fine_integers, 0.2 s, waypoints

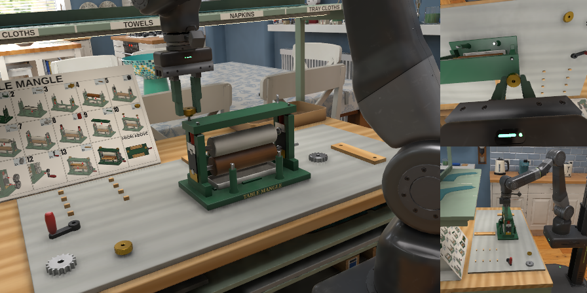R 532 140 989, 0 0 -100, 0 100 0, 29. Base. Camera -240 480 1184, 84 -44 -32, -49 -87 -7
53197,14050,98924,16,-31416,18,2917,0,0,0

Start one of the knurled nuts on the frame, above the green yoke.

53218,14041,98651,16,-31415,30,2354,5,-22,2
